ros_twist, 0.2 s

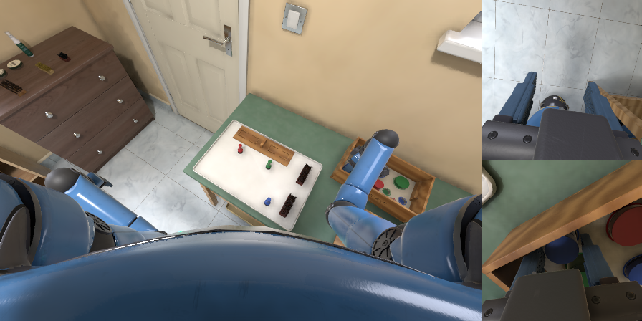R 465 -485 55, 0 1 -100, 58 -82 -1, 50. L 299 558 116, 16 25 -95, 84 -54 0, 66. Base. Camera 94 2 817, 46 1 -89, 3 -100 0

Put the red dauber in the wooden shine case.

right_twist: {linear: {x: -0.003, y: 0.000, z: 0.012}, angular: {x: 0.00, y: 0.00, z: 0.00}}
right_gripper: {position: 0.050}
left_twist: {linear: {x: 0.000, y: 0.000, z: 0.000}, angular: {x: 0.00, y: 0.00, z: 0.00}}
left_gripper: {position: 0.066}
cmd_vel: {linear: {x: 0.000, y: 0.000}, angular: {z: 0.00}}
